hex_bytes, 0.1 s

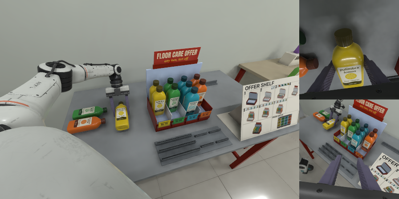R 438 177 220, -55 67 49, 67 0 74, 44. L -170 542 474, 10 89 -45, 98 0 22, 70. Base. Head 36 42. Camera 592, 0 67 74, 100 0 0

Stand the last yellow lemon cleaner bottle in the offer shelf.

800800800800800800A7374585277080080080087E800800800800800
